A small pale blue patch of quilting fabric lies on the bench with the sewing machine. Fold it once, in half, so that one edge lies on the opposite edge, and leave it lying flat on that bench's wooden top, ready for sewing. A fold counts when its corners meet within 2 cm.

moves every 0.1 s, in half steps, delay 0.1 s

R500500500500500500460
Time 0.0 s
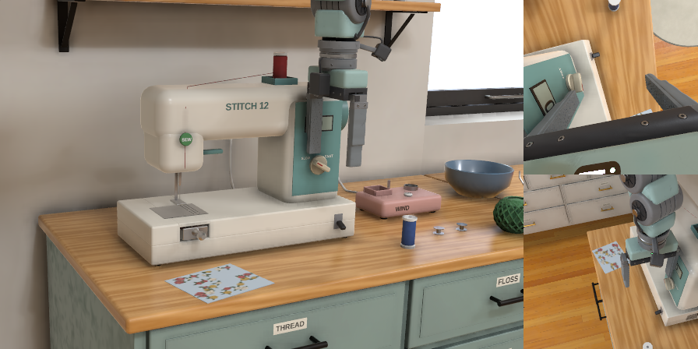C512 R530559555500600500549500413110e497469513

R500502497500496500460
R497504490500490500460e497550477
R491508482500486500500e494562469
R485512471500478500500e488566464
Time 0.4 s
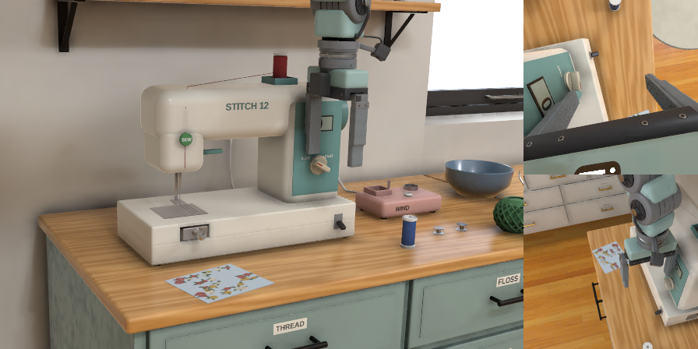C512 R529559553500600500554500416110e496477510

R480514465500468500500e481562462
R477516457498464501500
R474514457500464503460
R470516458500462503460
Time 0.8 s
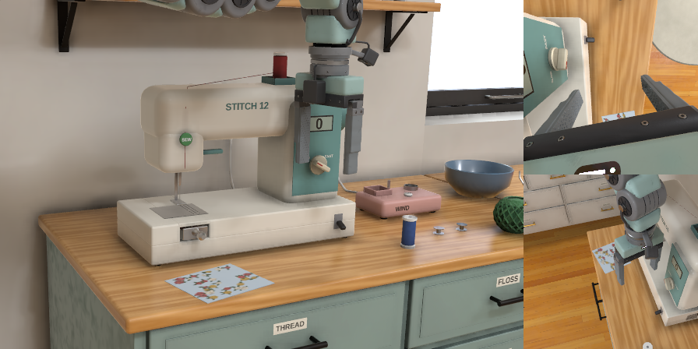C512 R525562545500600501573500432088e490490502

R471516456498462501466
R469516460497462500500
R468516459497462500500
R468512462498462501500
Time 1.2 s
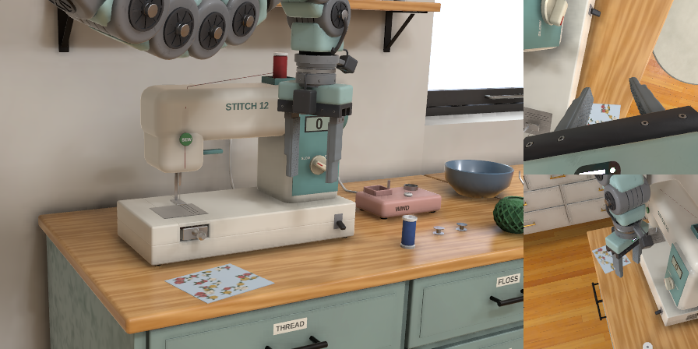C512 R519565536501600500589500455054e480499498

R468510464498464501500
R468510464500464500500
R465512464500464500500e441504492
R465514464498462501500e444498496
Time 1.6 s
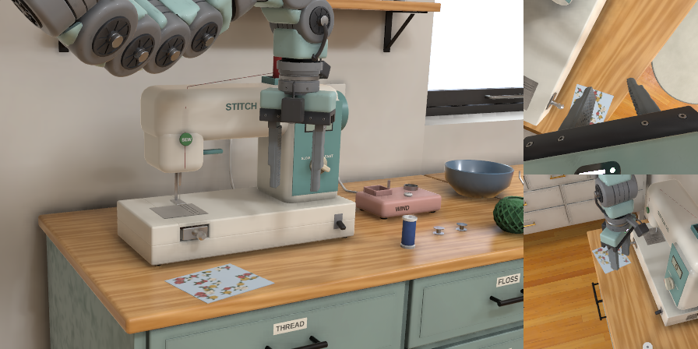C512 R512567528500600501598500480054e468500496

R464514467498462501500e446500496
R464514467498464501500e446504496
R463514468497464500500e448510498
R461516472497462500500e450514498
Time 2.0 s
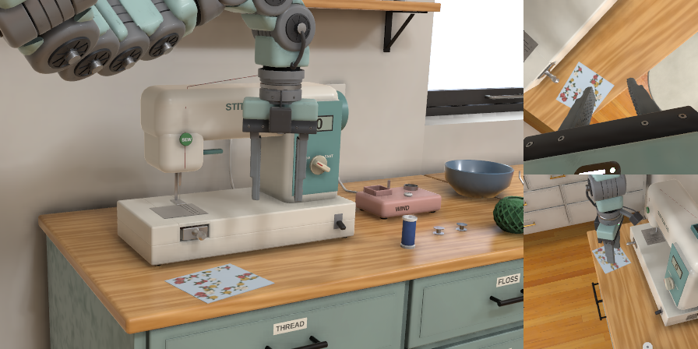C512 R504570521500600501600500508054e457502495

R464518472498462501500
R460520471498464501500
R460518475499464498500
R463522478499464498500
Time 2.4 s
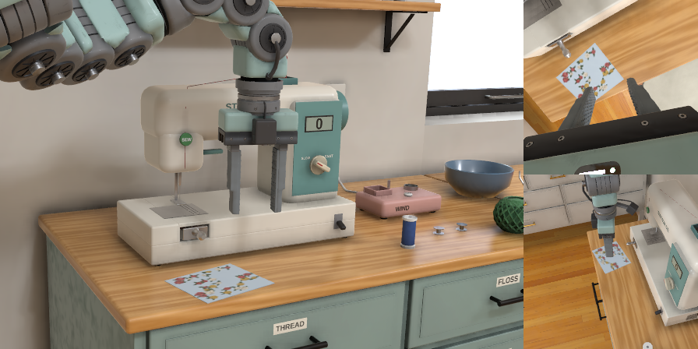C512 R496573516500600501594500534054e446505493

R461528479497462500500
R465532487498462501500
R468534494500464500500
R477530500500470500500
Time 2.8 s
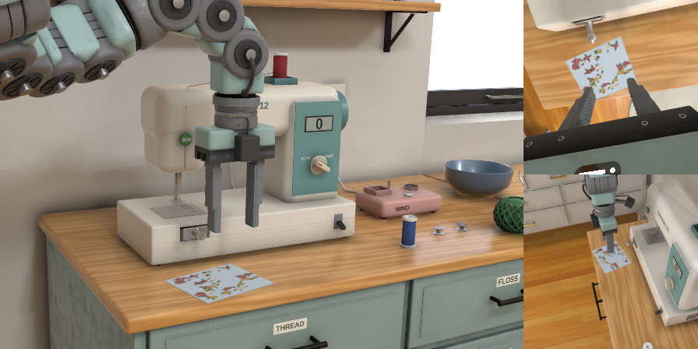C512 R488580513500600500581500559054e439510490

R487526503500478500500
R495514504500488500500
R498506501
hold
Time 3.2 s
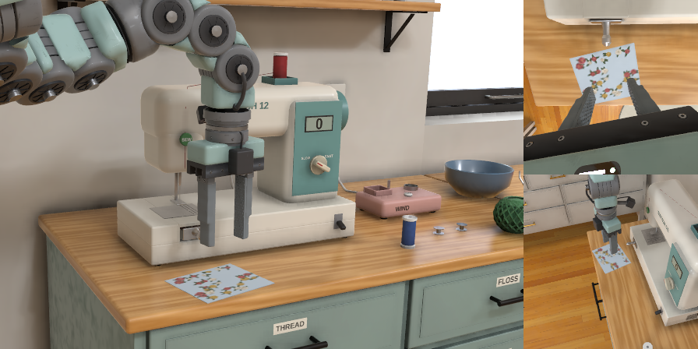C512 R486584513500600500574500567054e438512489

hold
R496524495
R492552493
R491564492
R498558497e499524486
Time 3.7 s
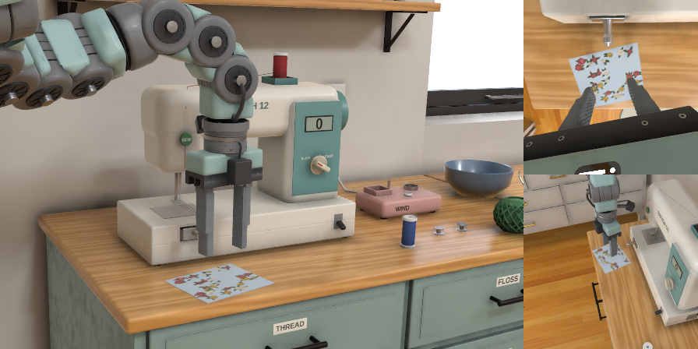C512 R485591512499600500574501567054e437517487

R499544498e500516490
R500530500
R501518502
R500512500
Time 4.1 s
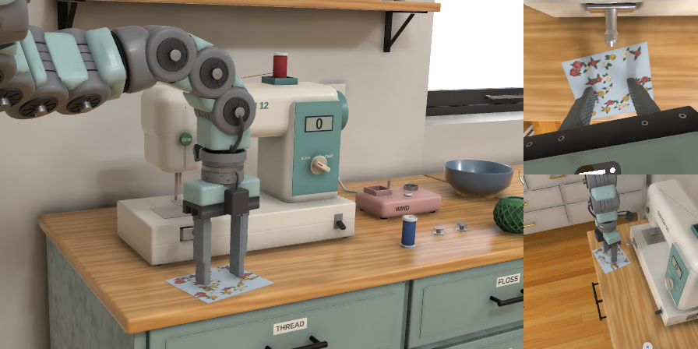C512 R485599512500600500575500567054e438520485

hold
R497508500
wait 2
R497506500500500500492
R499504498500500500490
R499504498500500500490
hold
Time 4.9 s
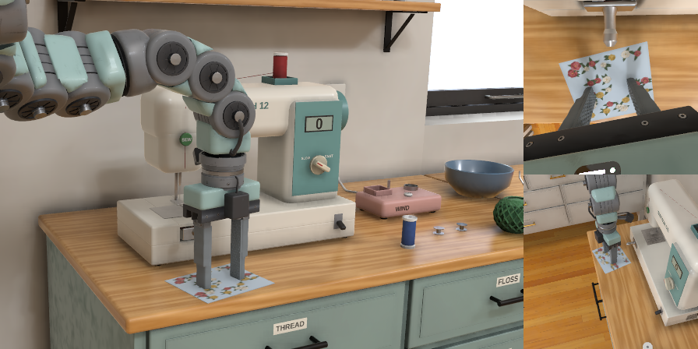C512 R485600512500600500575500567054e438520485

R497504500500500500490
R497504500500502500490
R497504500500502500490
R498504501500500500490
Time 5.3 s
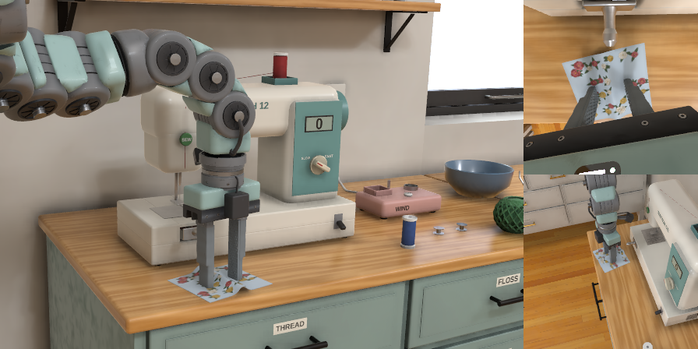C512 R485600512500600500575500566036e437520485

R500504500500500500490
R499504498500500500490
R499504498500500500490
R497504500500500500490
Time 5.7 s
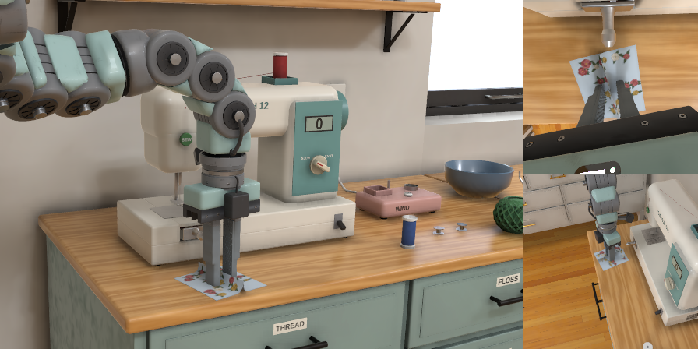C512 R485600512500600500575500566017e438520485

R497504500500500500492
R497504500500500500494
hold
hold
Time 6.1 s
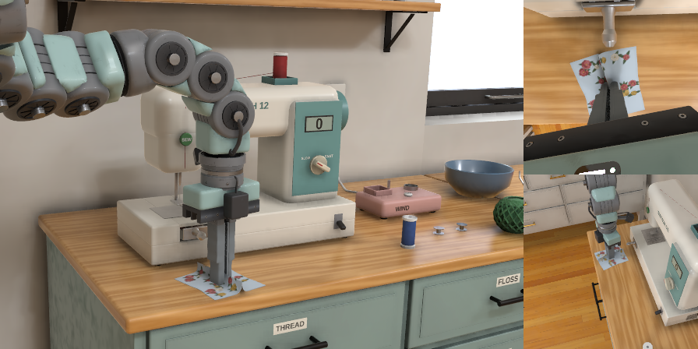C512 R485600512500600500576500565003e437520485

hold
R499502498
R497494500
R497484500498498501500
R498470501500502500500
R500460503500508500500
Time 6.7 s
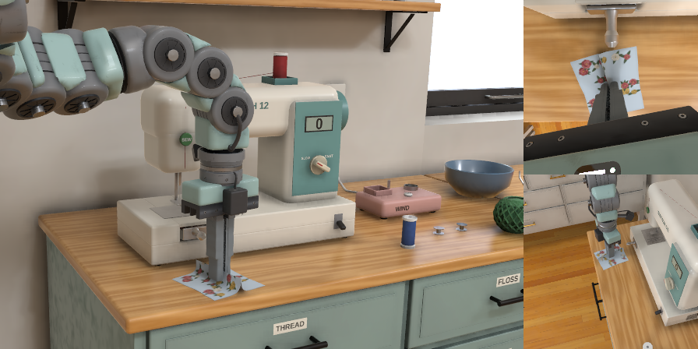C512 R485596512500600500576500565002e437518486

R498456504500516500500
R498458504500520500500
R496466501498524501500
R497474500498522501500
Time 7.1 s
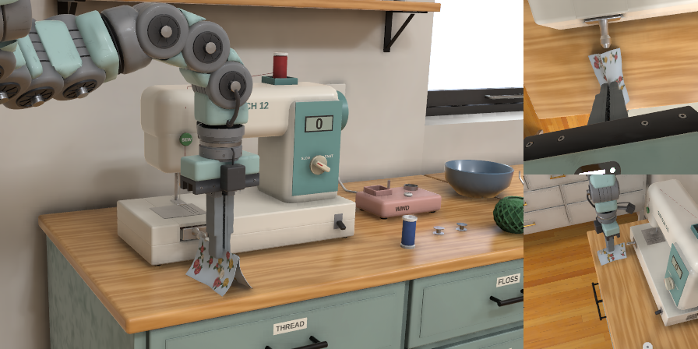C512 R484588512500600500584500554002e435514488

R500484503500514500500
hold
hold
hold
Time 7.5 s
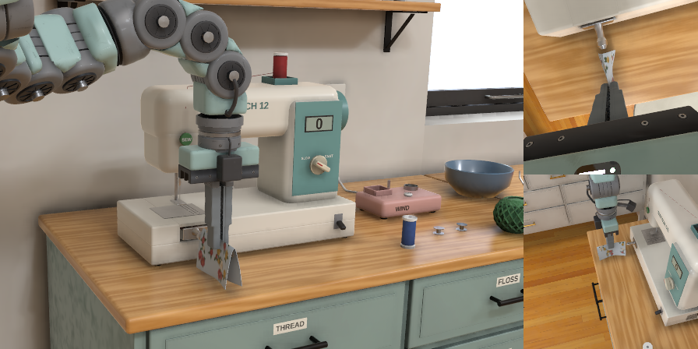C512 R484586512500600500587500549002e435512489

hold
hold
hold
hold
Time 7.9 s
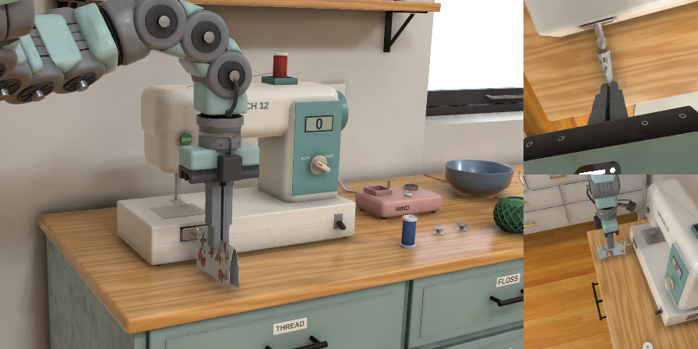C512 R484586512500600500587500549002e435512489

hold
hold
hold
hold
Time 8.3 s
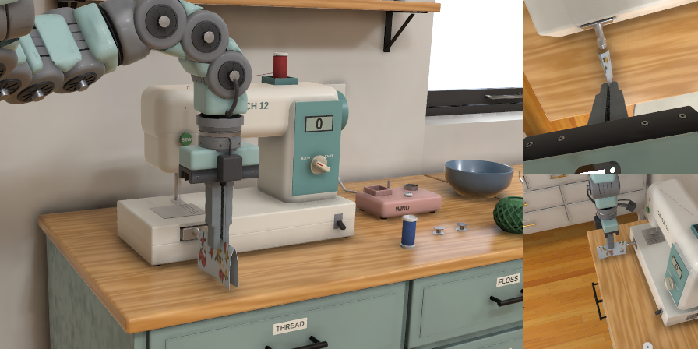C512 R484586512500600500587500549002e435512489

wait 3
R494504495
R487510493
R481516489
R479516489502500496500
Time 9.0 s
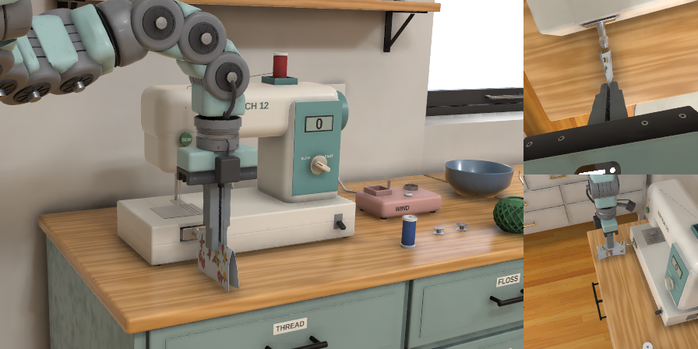C512 R483587511500600500587500549002e433513487

R475520487505500491500
R472524486506500485500
R477522487510500477500e422526454
R479522489514500472500e413536436
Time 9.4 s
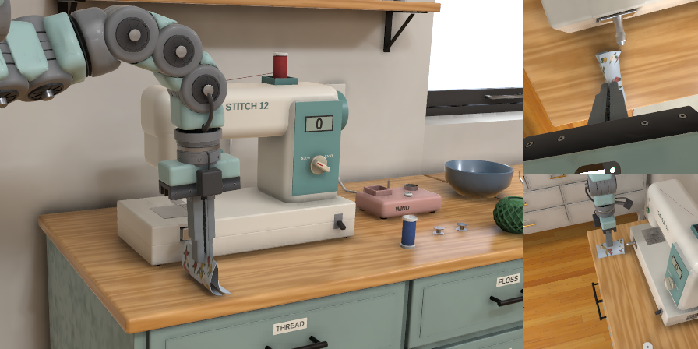C512 R478591509508600505587490549002e420517481

R480522487517500469500e410538423
R484518489517500467500e411530420
R485514491519500465500e417528415
R487510493519500465500e425528409
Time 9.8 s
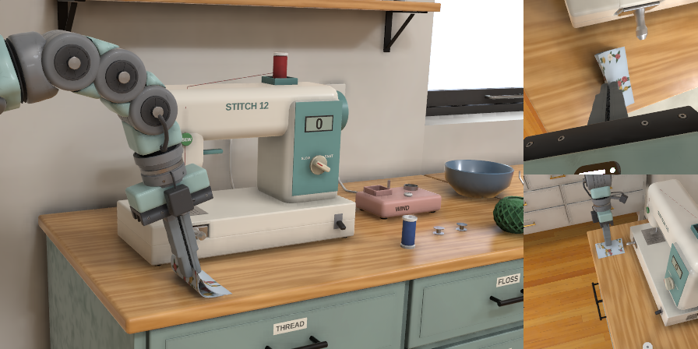C512 R474595506529594516582467546002e402524465

R491506495520500464500e434524414
R492504496520500464500e442524416
R496500498520500464500e453528420
R497500500519500465500
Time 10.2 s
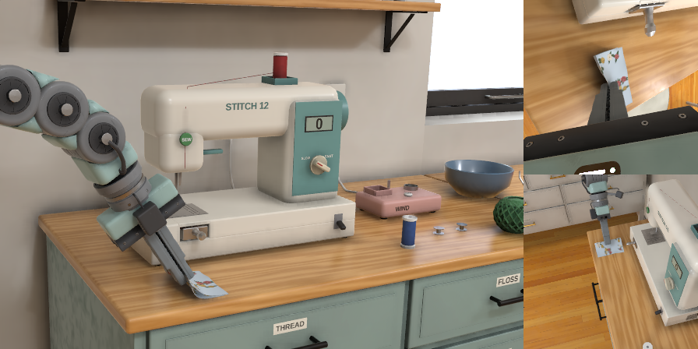C512 R472596505551581528571442540002e391529448

R497498502513500477500
hold
hold
hold
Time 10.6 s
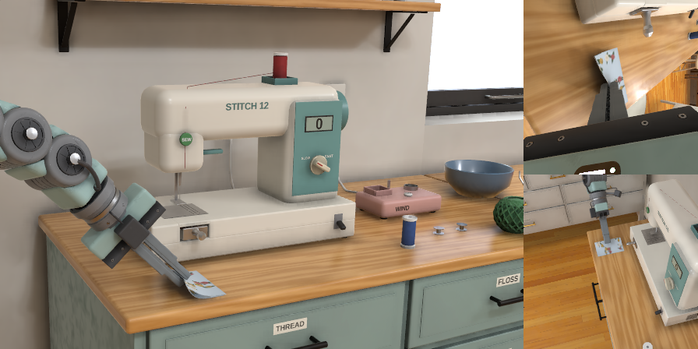C512 R472596505561572534563431535002e387530444

R498500501500500500511
hold
hold
hold
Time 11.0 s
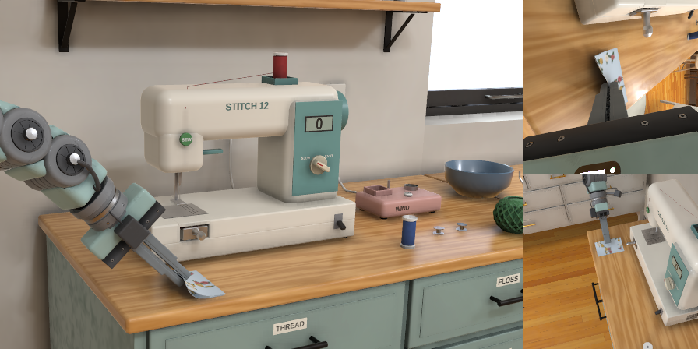C512 R472596505561572534563431535002e387530444

hold
hold
hold
R496498498
R491496495e496498488
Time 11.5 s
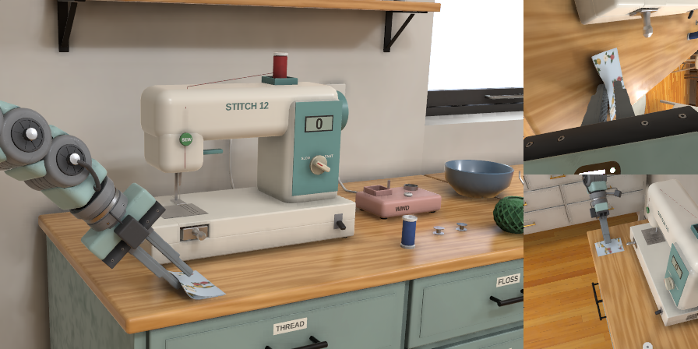C512 R472596505561572534563431535013e387529444

R483492491500500503500e497500477
R480484487498500504517e499498473
R477474487493500513500e505486491
R477464487487500523537e517480509
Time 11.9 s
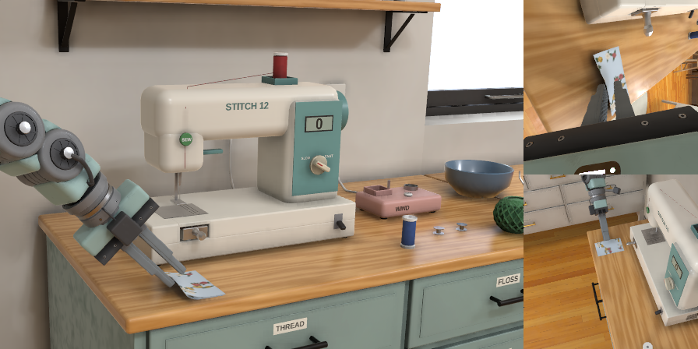C512 R468593503559574533564433536013e387528439

R480454490482500529500e526476533
R484450492480500530500
R487460500485502527500
R494476499489502519500e516478553
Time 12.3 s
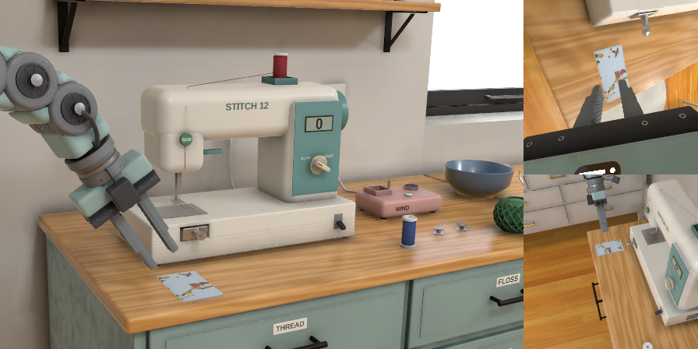C512 R464584501542587525576451543036e392523447

R502480499491502512500e493444569
R500484500493500510500e482416575
R497492502495500506500e488438550
R500496500
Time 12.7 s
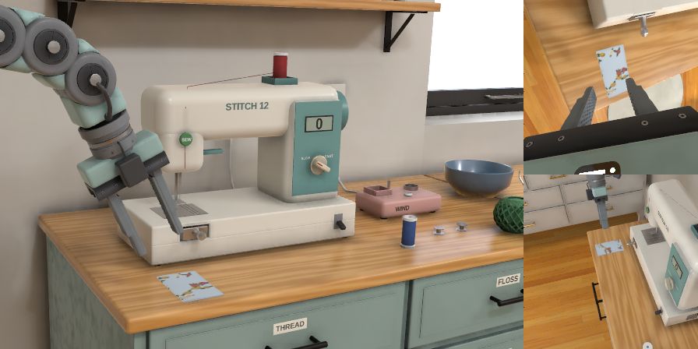C512 R464580501534592520580461545050e390511459

hold
hold
hold
hold
